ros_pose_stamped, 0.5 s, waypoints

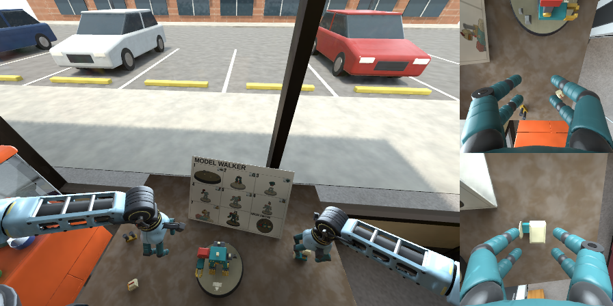R 407 -222 915, 0 0 -100, -9 -100 0, 50, tips 19 -33 131, 19 33 131, -19 33 131, -19 -33 131. L 314 271 1010, 0 0 -100, -99 -10 0, 44, tips 19 30 131, 19 -30 131, -19 -30 131, -19 30 131. Base. Head 11 42. Camera 135 16 1598, 73 14 -67, 19 -98 0
right_pose: {position: {x: 0.4067, y: -0.2218, z: 0.9149}, orientation: {x: -0.999, y: 0.044, z: 0.001, w: 0.000}}
right_gripper: {position: 0.0500}
right_thumb: {thumb_x: 0.0186, thumb_y: -0.0334, thumb_z: 0.1314}
right_index: {index_x: 0.0186, index_y: 0.0328, index_z: 0.1307}
right_middle: {middle_x: -0.0186, middle_y: 0.0328, middle_z: 0.1307}
right_ring: {ring_x: -0.0186, ring_y: -0.0327, ring_z: 0.1311}
left_pose: {position: {x: 0.3142, y: 0.2707, z: 1.0101}, orientation: {x: -0.742, y: 0.670, z: 0.000, w: 0.002}}
left_gripper: {position: 0.0436}
left_thumb: {thumb_x: 0.0188, thumb_y: 0.0295, thumb_z: 0.1308}
left_index: {index_x: 0.0186, index_y: -0.0303, index_z: 0.1314}
left_middle: {middle_x: -0.0186, middle_y: -0.0298, middle_z: 0.1312}
left_ring: {ring_x: -0.0186, ring_y: 0.0299, ring_z: 0.1310}
base: {forward: 0.0000, left: 0.0000, turn_left: 0.000}
head: {pan: 0.187, tilt: 0.730}

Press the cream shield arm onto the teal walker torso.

right_pose: {position: {x: 0.4063, y: -0.2222, z: 0.9013}, orientation: {x: -0.999, y: 0.047, z: -0.002, w: 0.000}}
right_gripper: {position: 0.0503}
right_thumb: {thumb_x: 0.0186, thumb_y: -0.0333, thumb_z: 0.1309}
right_index: {index_x: 0.0186, index_y: 0.0332, index_z: 0.1307}
right_middle: {middle_x: -0.0186, middle_y: 0.0331, middle_z: 0.1308}
right_ring: {ring_x: -0.0186, ring_y: -0.0326, ring_z: 0.1307}
left_pose: {position: {x: 0.3147, y: 0.2714, z: 1.0102}, orientation: {x: -0.742, y: 0.670, z: 0.000, w: 0.002}}
left_gripper: {position: 0.0435}
left_thumb: {thumb_x: 0.0188, thumb_y: 0.0297, thumb_z: 0.1311}
left_index: {index_x: 0.0186, index_y: -0.0304, index_z: 0.1314}
left_middle: {middle_x: -0.0186, middle_y: -0.0290, middle_z: 0.1310}
left_ring: {ring_x: -0.0186, ring_y: 0.0299, ring_z: 0.1306}
base: {forward: -0.0001, left: 0.0000, turn_left: -0.001}
head: {pan: 0.185, tilt: 0.730}
